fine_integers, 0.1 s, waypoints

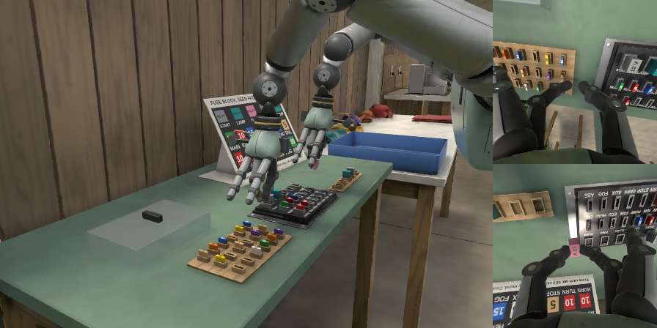R 471 -110 105, 9 10 -99, 17 98 11, 9, tips 0 -14 144, 23 82 144, 0 12 146, -23 87 141. L 527 187 86, 2 12 -99, -17 -98 -12, 9, tips 0 14 145, 23 -100 131, 0 -12 146, -23 -100 131. Base. Camera 262 951 373, 36 -90 -26, -93 -37 -1
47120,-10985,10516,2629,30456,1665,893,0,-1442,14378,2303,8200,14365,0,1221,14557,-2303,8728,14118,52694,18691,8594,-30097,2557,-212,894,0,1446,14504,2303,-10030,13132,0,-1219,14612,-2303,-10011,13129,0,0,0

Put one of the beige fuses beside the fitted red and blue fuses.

48273,-8539,10325,2476,30324,1663,0,0,635,13335,2303,8167,14382,0,-1936,12706,-2303,8987,13979,53502,21389,8574,-30058,2549,-218,952,0,1444,14524,2303,-10226,12909,0,-1317,14612,-2303,-10226,12978,17,-36,-1
